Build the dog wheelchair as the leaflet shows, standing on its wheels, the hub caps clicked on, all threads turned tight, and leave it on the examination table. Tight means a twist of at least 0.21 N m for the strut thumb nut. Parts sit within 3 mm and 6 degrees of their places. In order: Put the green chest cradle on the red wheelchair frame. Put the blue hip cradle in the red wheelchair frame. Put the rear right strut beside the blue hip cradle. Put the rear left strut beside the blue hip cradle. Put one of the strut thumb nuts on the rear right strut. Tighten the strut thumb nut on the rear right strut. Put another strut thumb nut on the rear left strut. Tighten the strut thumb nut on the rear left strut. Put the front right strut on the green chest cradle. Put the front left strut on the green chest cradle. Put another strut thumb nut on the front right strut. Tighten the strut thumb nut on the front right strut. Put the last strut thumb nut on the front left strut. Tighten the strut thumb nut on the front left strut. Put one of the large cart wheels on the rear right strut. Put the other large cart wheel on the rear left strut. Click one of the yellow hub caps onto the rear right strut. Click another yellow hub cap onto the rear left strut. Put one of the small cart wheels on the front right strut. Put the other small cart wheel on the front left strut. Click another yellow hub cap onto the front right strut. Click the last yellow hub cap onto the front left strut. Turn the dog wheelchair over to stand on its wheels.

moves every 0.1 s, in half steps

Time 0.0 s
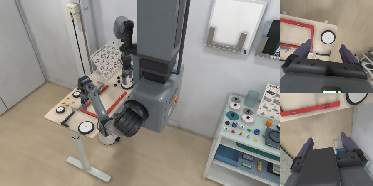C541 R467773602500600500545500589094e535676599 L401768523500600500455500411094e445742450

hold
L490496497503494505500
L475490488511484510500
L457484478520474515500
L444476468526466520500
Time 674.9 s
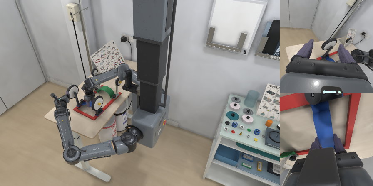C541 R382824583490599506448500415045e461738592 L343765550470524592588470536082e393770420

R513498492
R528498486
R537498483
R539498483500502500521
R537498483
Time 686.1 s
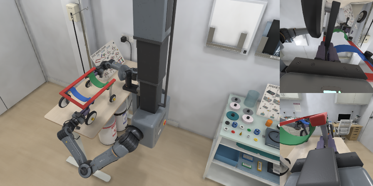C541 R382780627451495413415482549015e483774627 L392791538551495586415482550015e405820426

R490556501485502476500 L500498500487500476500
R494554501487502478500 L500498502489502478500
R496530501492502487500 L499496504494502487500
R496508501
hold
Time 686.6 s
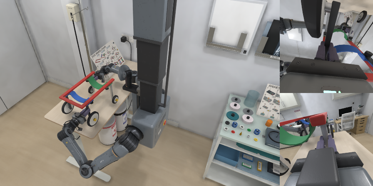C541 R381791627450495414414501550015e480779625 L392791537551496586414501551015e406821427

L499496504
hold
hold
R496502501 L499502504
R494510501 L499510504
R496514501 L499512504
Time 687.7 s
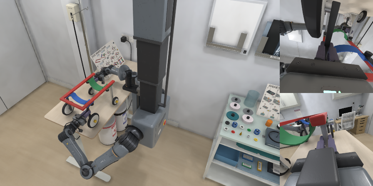C541 R381796627450494414413500550015e479782624 L392796537551496586414500551015e407823426

L497502504
L500504502502502498500
L502504500
hold
hold
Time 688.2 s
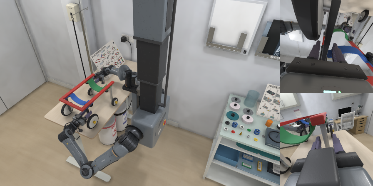C541 R381796627449494414414500551040e480782625 L392796537551495586414500551040e407823426

hold
hold
hold
hold
hold
hold
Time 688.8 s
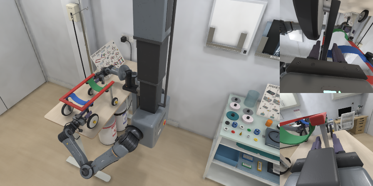C541 R381796627449494414414500551040e480782625 L392796537551495586414500551040e407823426

R513502522 L489500480
R526502544 L477502460
R532500549 L472504452
R536496545 L471502449
R551482541 L466502441
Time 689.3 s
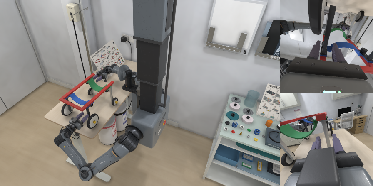C541 R388796637449494414414500551040e480782625 L386797528551495586414500551040e407819420

R568468536 L463504432e496464455
R578462533 L459504430e495450449
R575466529 L461504432e494452459
R544478516 L474502456e497472479
R513492506 L492500485
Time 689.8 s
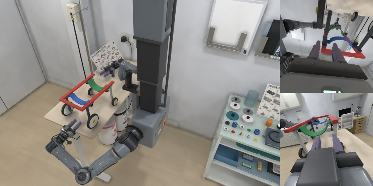C541 R405788644449494414414500551040e499776635 L376798511551495586414500551040e406809409

hold
L500500502
hold
hold
hold
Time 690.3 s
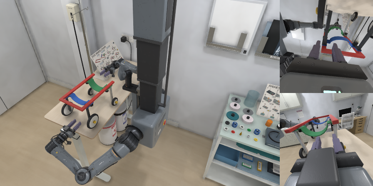C541 R405788645449494414414500551040e499776635 L376798510551495586414500551040e406809409

hold
hold
hold
hold
hold
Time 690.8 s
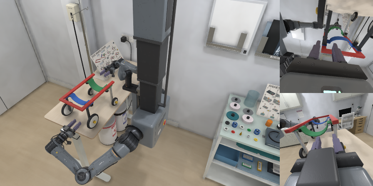C541 R405788645449494414414500551040e499776635 L376798511551495586414500551040e406809409

done
